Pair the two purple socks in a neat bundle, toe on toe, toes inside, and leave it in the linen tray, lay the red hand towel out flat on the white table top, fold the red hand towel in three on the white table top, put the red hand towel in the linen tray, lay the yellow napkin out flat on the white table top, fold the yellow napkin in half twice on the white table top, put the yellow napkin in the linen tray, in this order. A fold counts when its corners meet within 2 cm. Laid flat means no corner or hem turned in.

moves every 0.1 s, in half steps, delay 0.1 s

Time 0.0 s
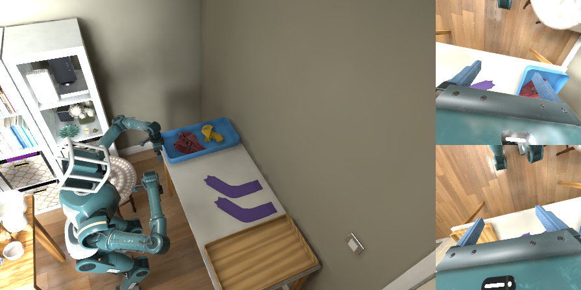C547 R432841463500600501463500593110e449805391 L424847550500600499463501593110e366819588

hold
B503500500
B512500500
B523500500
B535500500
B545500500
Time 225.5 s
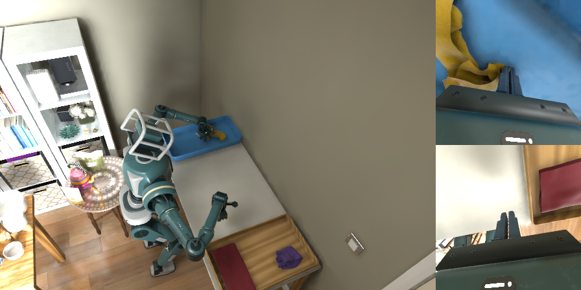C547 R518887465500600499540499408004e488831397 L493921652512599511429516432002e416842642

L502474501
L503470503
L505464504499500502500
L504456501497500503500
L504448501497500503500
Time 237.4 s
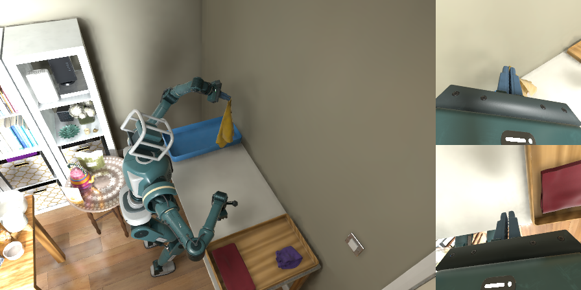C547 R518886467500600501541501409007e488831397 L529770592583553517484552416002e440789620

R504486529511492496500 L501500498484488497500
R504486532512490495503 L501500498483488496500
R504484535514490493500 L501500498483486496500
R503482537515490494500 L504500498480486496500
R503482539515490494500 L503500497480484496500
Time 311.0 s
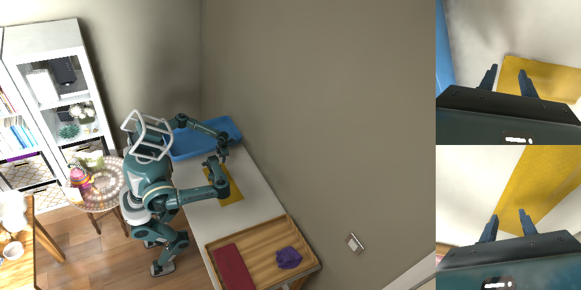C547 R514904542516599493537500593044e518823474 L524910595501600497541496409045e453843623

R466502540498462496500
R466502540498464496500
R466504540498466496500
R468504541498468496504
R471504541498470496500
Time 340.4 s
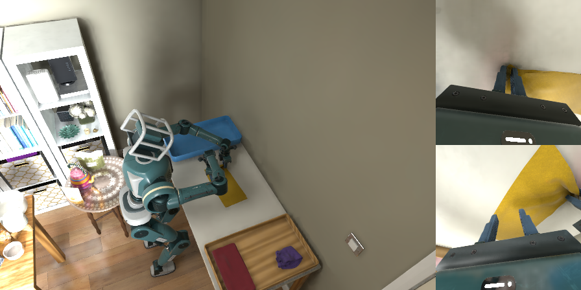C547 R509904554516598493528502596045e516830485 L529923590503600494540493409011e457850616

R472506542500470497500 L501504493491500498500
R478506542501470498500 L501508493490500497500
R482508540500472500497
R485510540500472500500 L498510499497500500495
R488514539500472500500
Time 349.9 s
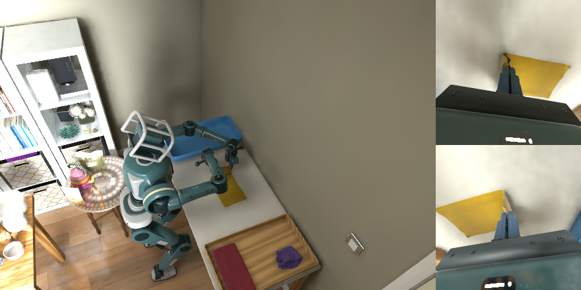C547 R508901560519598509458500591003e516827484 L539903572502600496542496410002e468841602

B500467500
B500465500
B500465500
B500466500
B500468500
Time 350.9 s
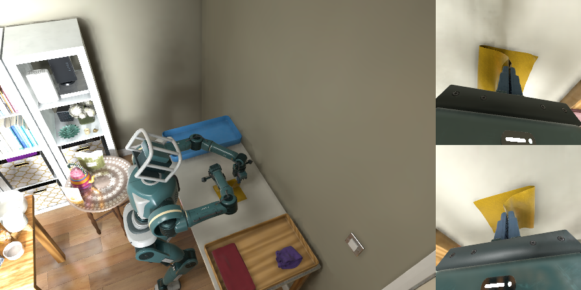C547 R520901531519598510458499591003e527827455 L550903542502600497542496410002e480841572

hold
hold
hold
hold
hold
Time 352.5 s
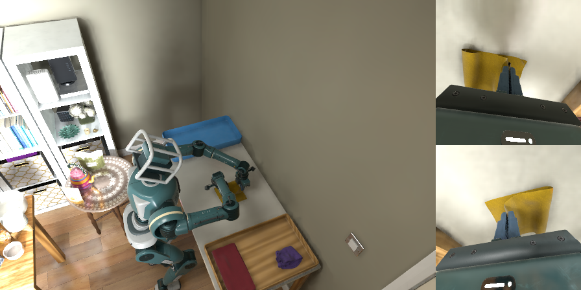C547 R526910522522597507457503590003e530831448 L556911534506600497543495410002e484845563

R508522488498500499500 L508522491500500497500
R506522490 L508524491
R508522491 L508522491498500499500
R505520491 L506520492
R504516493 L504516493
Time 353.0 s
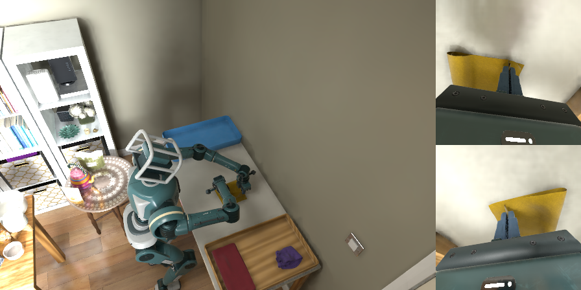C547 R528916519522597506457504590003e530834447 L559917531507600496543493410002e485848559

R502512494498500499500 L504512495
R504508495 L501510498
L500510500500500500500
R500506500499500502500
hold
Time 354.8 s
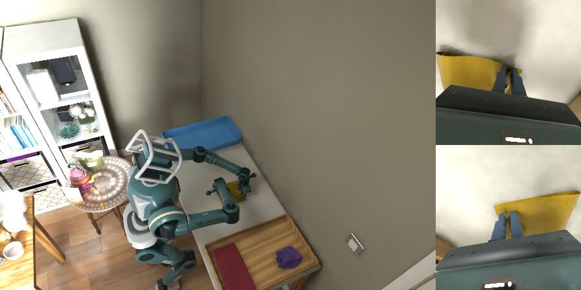C547 R528919517522597505460505592011e530835446 L560920529507600495541493409010e485850556

R505500488500500500506 L506500487500500497508
R504500485 L507500482
R504500483 L507500480498500499503
R506500481498500499500 L507500480498500499500
R504500483498500499504 L508500481497500497500
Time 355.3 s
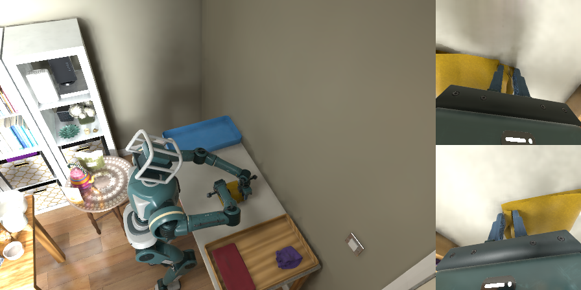C547 R530919513523597505460505592019e531835443 L561920524509599495540492409021e486850553

R503502484 L507500482
R503502484 L506500484498500499500
R502500488497500500500 L505500488
R501500493 L502502491498500499506
R500504497 L501504496
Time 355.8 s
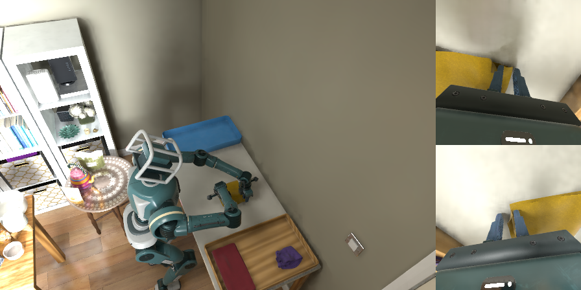C547 R530919509523597503460507592023e532834440 L563920520510599493540490409021e487850549

R501506498 L501506498
R500508500 L501506498501500498497
R500506500 L500506500
R500504500
hold
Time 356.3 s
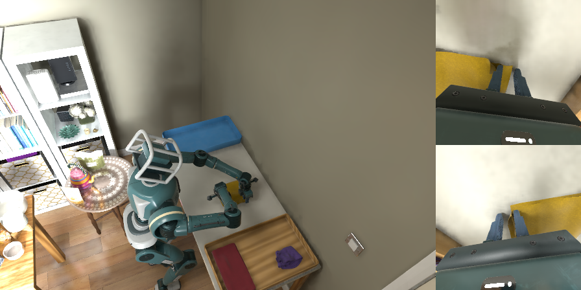C547 R530921509523597503460507592023e532835440 L563922520511599493540489409024e487851549

R500496500 L499498502
R500490500 L499492502
R500482500 L502484501
R499480502500500500505 L501478498500500500504
R497478503502500501500 L500476503
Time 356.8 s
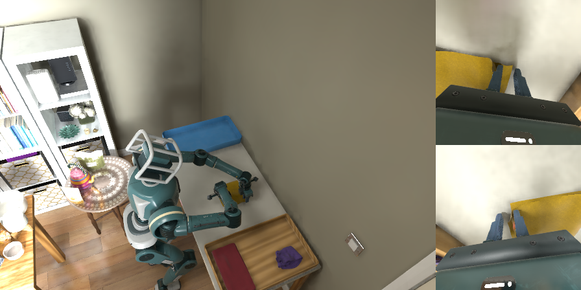C547 R530918509523597503460507592023e532834440 L563919520511599493540490409024e487850550

R496476505503500500506 L498474509500500500504
R494470510504500501500 L496470515502500501500
R490468515506500502504 L494468516503500503504
R490470515506498502500 L494470519
R490472512506498502500 L496474520502500501500
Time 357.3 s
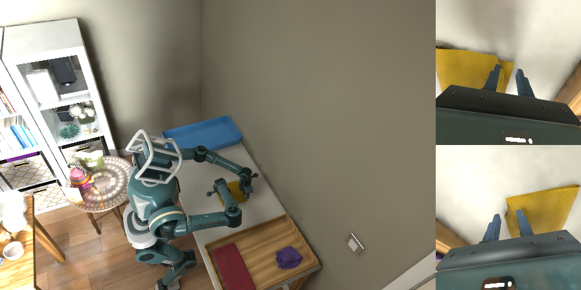C547 R529911512522597507460503592034e532830439 L562912523510599495540491409034e487846554

R491478511 L496480517502500501500
R494486508503500503500 L497484510
R497494503 L498492506502500501500
R500498500500500500505 L499498502502500501505
hold
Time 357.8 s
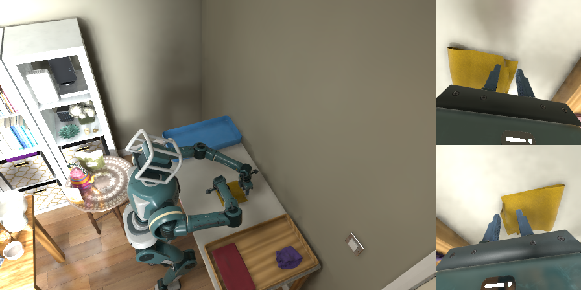C547 R527907513520597509459500591034e532828438 L561908527509599496540493409035e486843557

L500502500500500500497
R500500500500500500497
L500500500
hold
hold
hold
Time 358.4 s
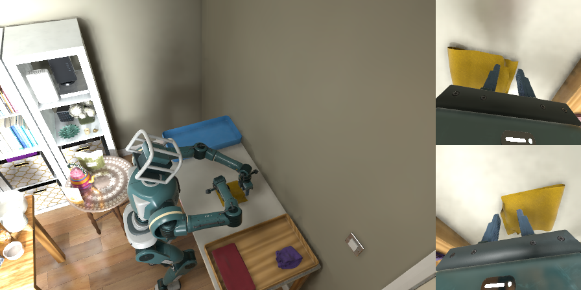C547 R527907513521597509459500591036e532828438 L561908526509600496540493409036e486843557

R500504503499500502496 L497504503500500500496
R502510507499500502486 L496508507502500501487
R502516510500500503500 L491516514
R504522511499500504489 L487522518502500501489
R504526514498500506500 L488526521503500503500
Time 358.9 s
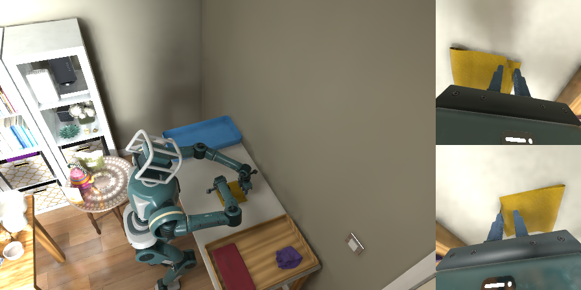C547 R527909515519598509459500591018e532829440 L560910528509600497540494409019e486844558

R504526514499500504495 L490526521503500503494
R502526510 L491526516
R500524506499500502500 L492524512500500503500
R500522503 L495522506
R500520500500500500493 L500518500500500500494
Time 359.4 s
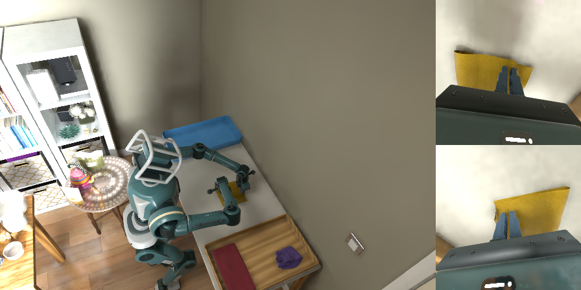C547 R528916518516598507459500591006e531834443 L557917533506600498540496409006e484847560

R501516498 L501514496
R503514497 L501512496
R502510494 L504508493
R501504490499500502500 L508504488
R499502486 L510502482
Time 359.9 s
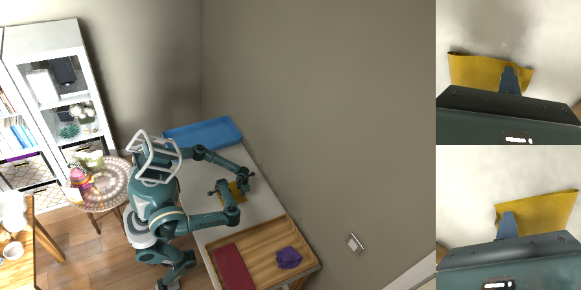C547 R529919517516598507460500591000e531836443 L558920532507600499540496409000e485849559

R500500484 L511502481498500499500
R501500483499500502500 L514502480
R500500484 L515500482
R498502487 L511500483
R499504492 L509502489498500499500
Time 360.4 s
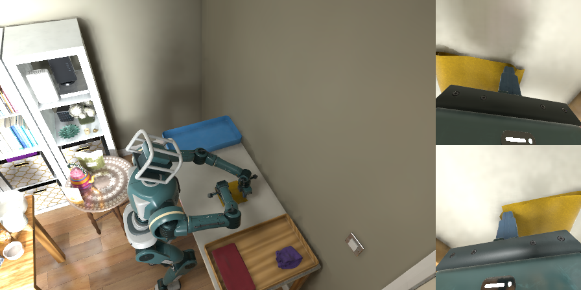C547 R528919513515599507459500591000e531836440 L561920526507600498540495409000e487849552

R501504496 L505504497
R501506498 L501506498
R500506500 L500508500
R500506500 L500508500
R500504500
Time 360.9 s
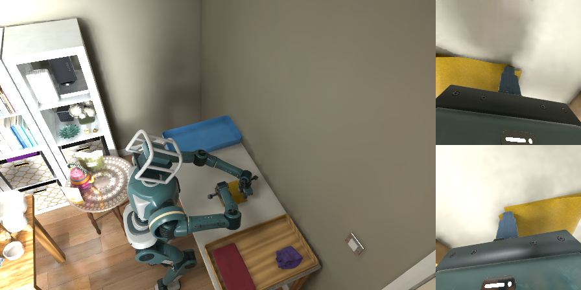C547 R528921512515599506459500591000e532837439 L562922526508600497540494409000e487850549

R500500500 L500500500
R500494500502500501500 L500494500
R500488500 L500488500
R500482500 L500482500
R499478502500500500514 L500478500500500500514
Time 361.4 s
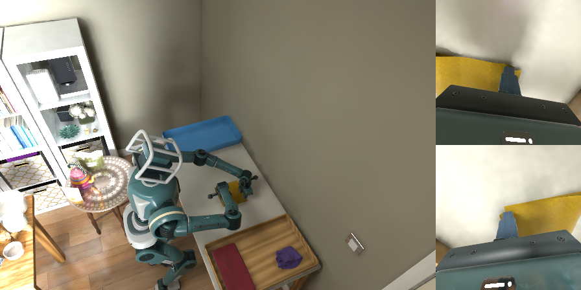C547 R528919512514599507459499591000e532836439 L562921525508600497540494409000e487850550

R499476502498500499508 L497474503500500500508
R499474502498500499513 L496472507500500500513
R496470505501500498500 L495470512
R496468505503500497518 L495468512499500502514
R496470505502500494500 L494470513
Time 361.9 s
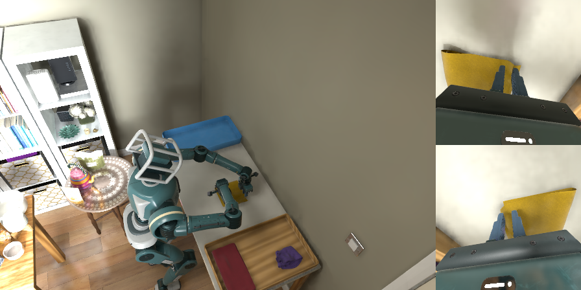C547 R528912512515599507459499591020e532833438 L561913527508600497540494409020e487846554

R496474505502500494505 L494474513500500500505
R495480506 L496480515
R497486503 L498486509
R499492502
hold
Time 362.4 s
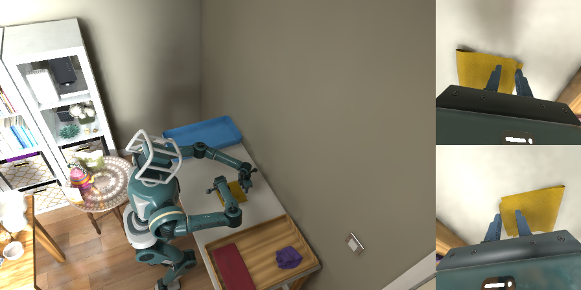C547 R527907513518598509459500591030e532829438 L560908530508600497540494409030e486843559

L500500500
hold
R500502500500500500496
R503506497
R506512492499502502490
R512518489496502505500
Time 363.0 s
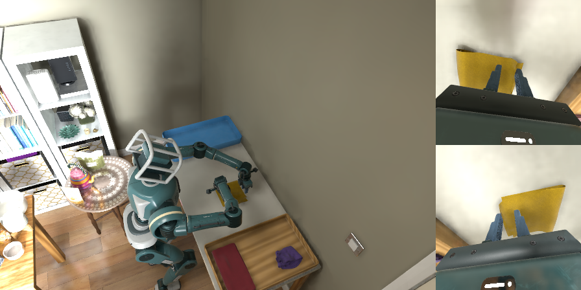C547 R527907513518598509459500591021e532829438 L560908530508600497540494409030e486843559

R517524486495504506492
R519528484495504506500
R516530484495504506500
R513530488
R511526491496502502500
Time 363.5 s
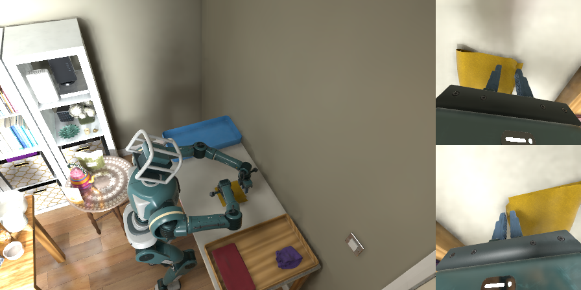C547 R531914509513599504462502593009e532833437 L560908530508600497540494409030e486843559

R504524495
R500522500500500500497
R502520501e499504504
R503518500
R500514500
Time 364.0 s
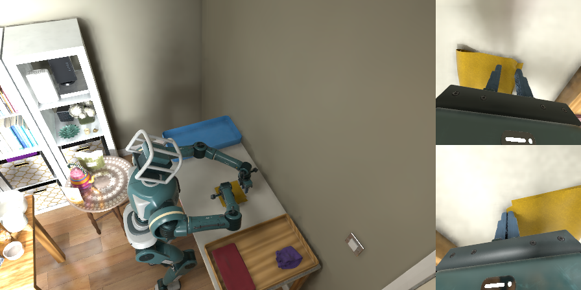C547 R532920509513599503463502593001e532836438 L560908530508600497540494409030e486843559

R500512500
hold
hold
R497508500
R494508498 L501500498
R491508498 L501502498
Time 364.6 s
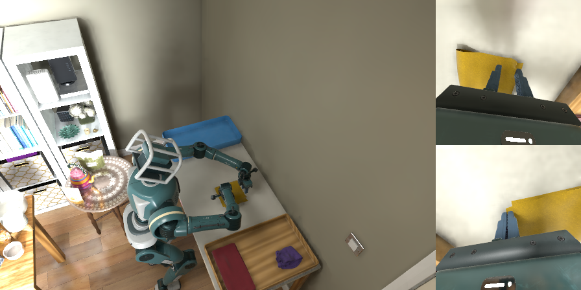C547 R532921509513599503463502593001e532836438 L560908530508600497540494409030e486843559

R490508497 L500502497503500500500
R488508495 L500504497
R487508494 L500506494506500500500
R488508495 L501508493506500500500
R491508495 L502508491506500500500
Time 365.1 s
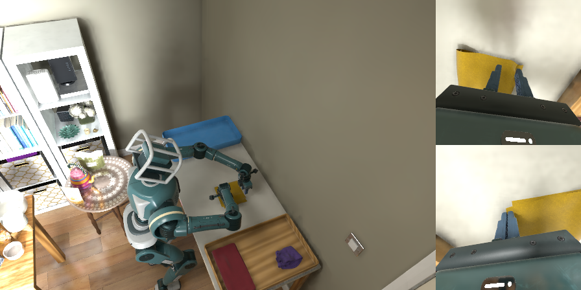C547 R530921508513599503463502593001e532836438 L560909529508600500540497408030e486843558

R494504495 L502508491508498499500
R495498496 L501510490508498499500
R498490499 L499510489508500499500
R498480499500500500508 L499510489508500499500
R496472499501500498500 L499508492508500499500
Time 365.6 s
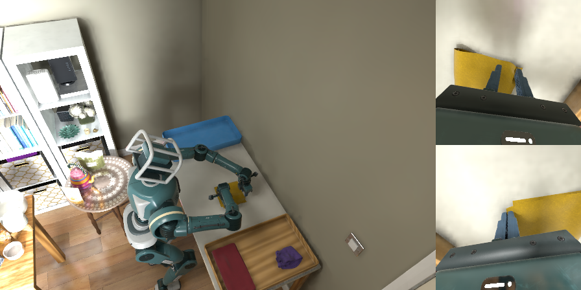C547 R529920508513599503463502593001e532836437 L560911526508599507541503409030e487844554

R493468496504500495516 L501508493507498498500
R487466497505500491500 L501508493506500500500
R484466494506500490508 L499508492506500500500
R487472494506500492500
R490480497505498494500 L500504497
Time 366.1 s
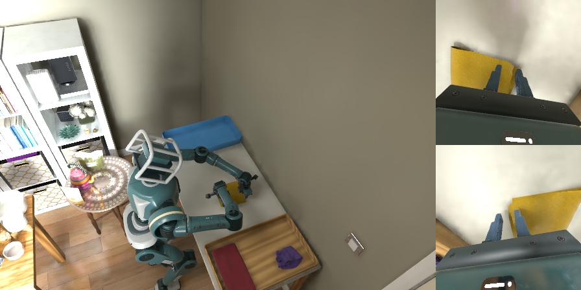C547 R526912507519598507463501593026e533830435 L560913525509599513541508409030e488844550

R493490499
hold
R501500498
hold
L500500500500500500503
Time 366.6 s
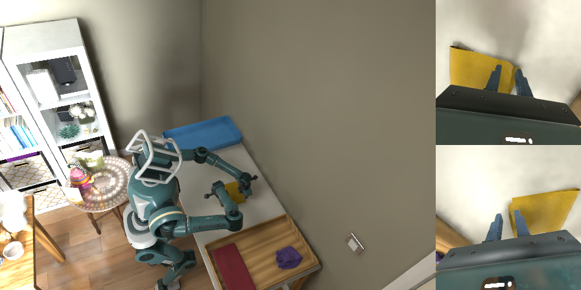C547 R525910506521597509462500592026e533829433 L560913524509599513541508409030e488844550

R502506501500502500500 L500504500496502499500
R503514503499504502500 L500508497489506501493
R503522503498504506500 L500514494480508502500
R503526503498504506500 L500518494476510501496
R505526504499504504500 L500520497479508500500
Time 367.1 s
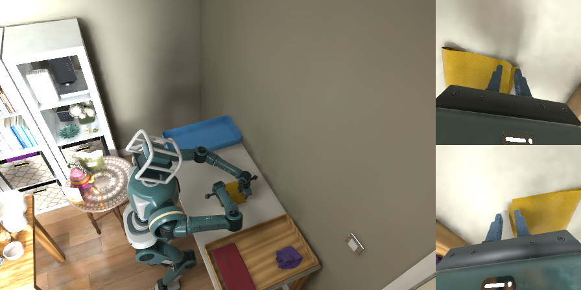C547 R526913507519598507464500593026e533830434 L560915523509600503537499407025e488846552

R503526503499502504500 L500520497484506500500
R502522501 L500514497490504499500
R502516501 L500512497
R500514500 L500510500
R500512500 L500510500
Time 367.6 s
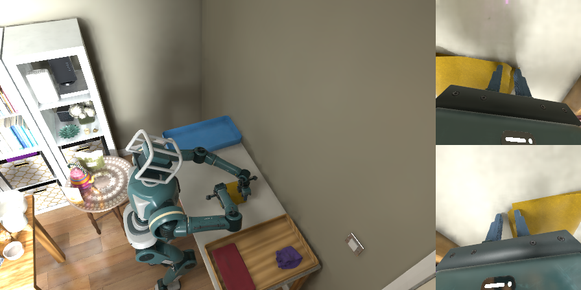C547 R527918507516598506466500594026e532834435 L560920523509599492533489406025e486850554

R500510500 L500508500
R500506500
hold
hold
R500504500 L499502502
R499506502500502500494 L499502502500500500495
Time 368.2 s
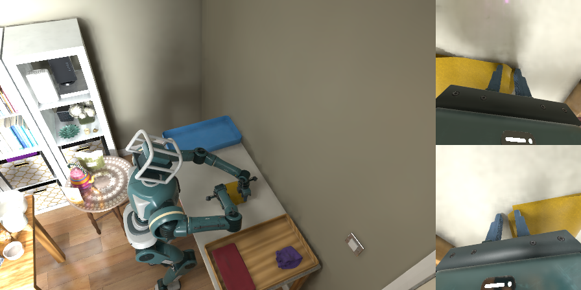C547 R527920507517598506466500594026e532836436 L560921523509599492533489406025e486850554

R499504504 L499502504
R498500506500500500491 L499500504500500500490
R498500506 L498500506
R498500506500500500495 L498498506500500500495
R498500506 L498498506
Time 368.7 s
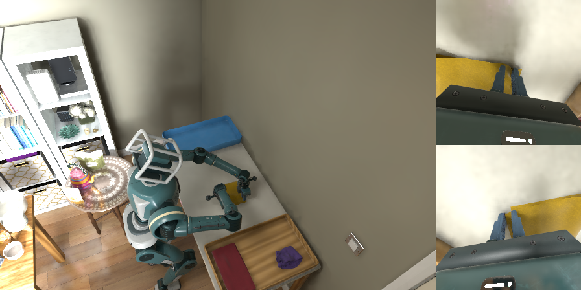C547 R526921508517598506466500594014e532836437 L560921524509599492533489406015e486851555

R498500506500500500497 L498498506500500500497
R498500506 L498500506
R498502506 L500500506500500500495
R499504504 L499500504
R497504503
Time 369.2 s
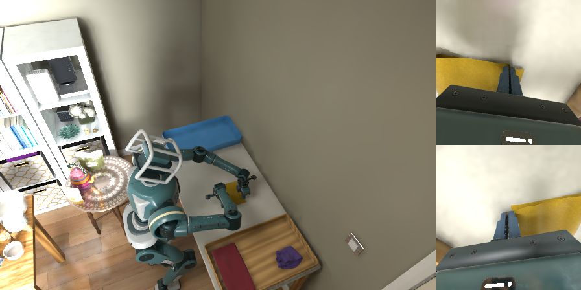C547 R526921510517598506466500594004e532836438 L559921525509599492533489406002e485850556

L499500502
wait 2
R500504500
L500498500
R500506500 L500494500
L501490498
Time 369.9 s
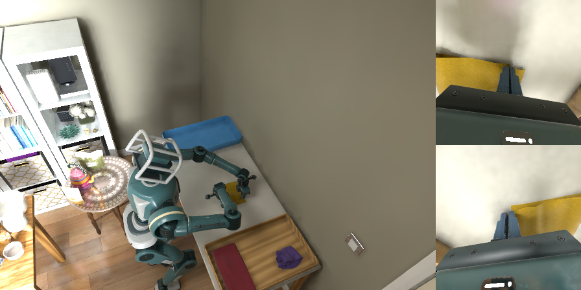C547 R526921510517598506466500594004e532836439 L559921525509599492533489406002e485850557

L503488497
L502486494
L502488494
L502492494
L502498494
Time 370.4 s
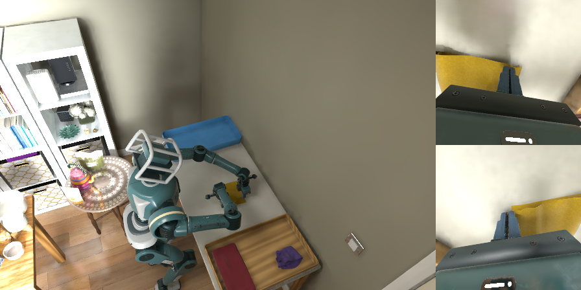C547 R526921510517598507466500594004e532837439 L559918525509599492533489406002e485849557

L502500491
L503502490
L502504491
L501506493
L502508494
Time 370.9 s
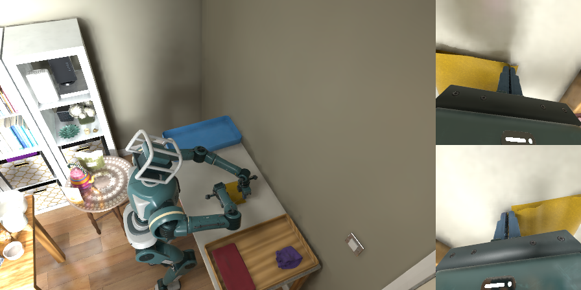C547 R526921510517598507466500594004e532837439 L560917522509599492533489406002e486849555

L501510496
L500510497
L501510498
L503510500
hold
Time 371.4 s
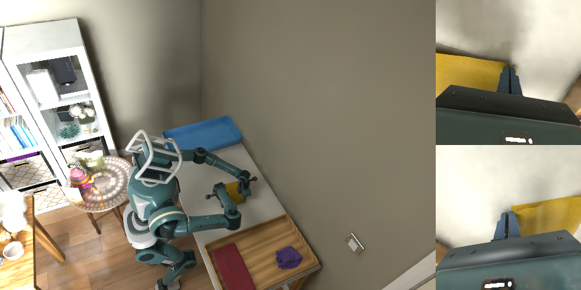C547 R526921510517598507466500594004e532837439 L560920521509599492533489406002e486850553

hold
hold
L500502500503498503500
L500506500506498502500
R497500500 L500508500506500502500
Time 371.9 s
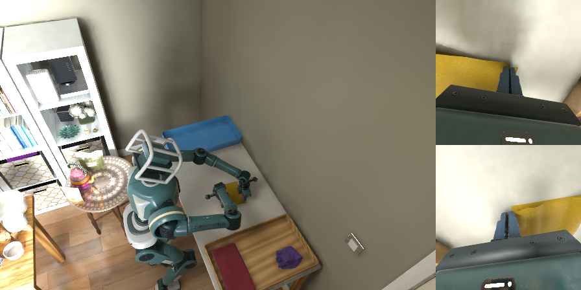C547 R526921510517598507466500594004e532837439 L560921521508599493534490406002e486850552

R497496500 L500508500506500502500
R497488503
R498482506
R496478507500500500495
R498480506
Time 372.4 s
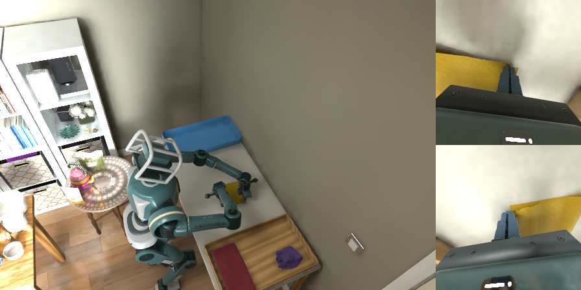C547 R525919511517598506466500594002e532835439 L560921521507600497534494406002e487850549

R497484503
R499488502
hold
hold
hold
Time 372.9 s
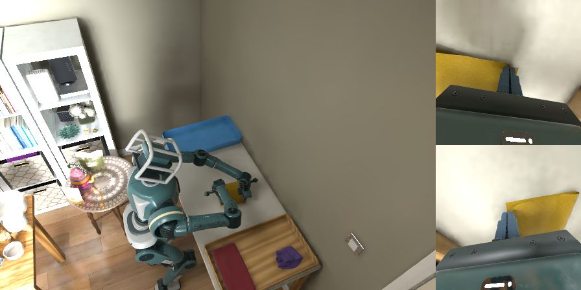C547 R524915512517598506466500594001e532833439 L560921521507600497534494406002e487850549

R500504503
R498508506
R495512506
R495514503
R497516500
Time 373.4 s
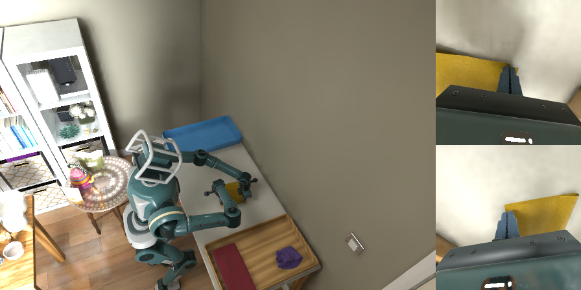C547 R524916513517598506466500594001e532834440 L560921521507600497534494406002e487850549

R498514499
R498512496
R500512494
R500512494
hold
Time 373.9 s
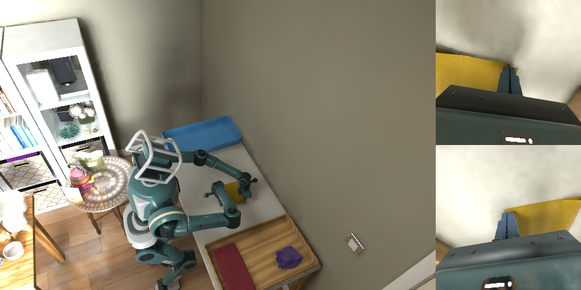C547 R523919512517598506466500594001e531836441 L560921521507600497534494406002e487850549

R498510499
hold
R500508500
hold
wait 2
R501504498499500502514 L500504500502500501514
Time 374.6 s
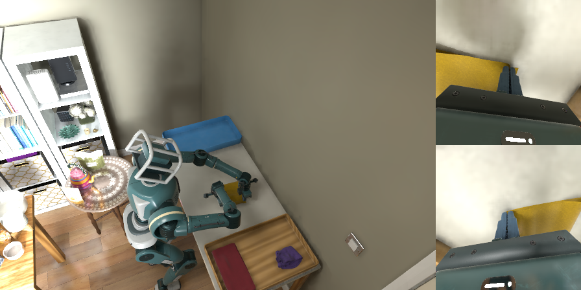C547 R523920512517598507466500594001e531836440 L560921521507600497534494406002e487850549

R503504497499500502508 L501502498502500501508
R503502497 L501502496500500500500
R501498496500500500504 L501500496500500500511
R502498494 L502500494
R505498491497500500504 L505500488498500499515
